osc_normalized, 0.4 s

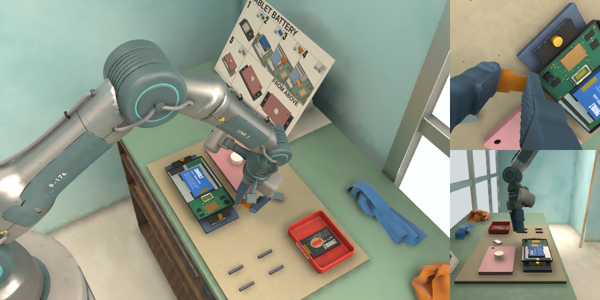R 567 -187 878, -4 26 -96, -14 95 27, 28. Base. Camera -26 -591 1885, 52 40 -75, 61 -80 -1

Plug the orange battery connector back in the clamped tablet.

[-0.068, 0.344, 0.013, -0.001, -0.009, -0.430, 0.47, 0.000, 0.000, 0.000]
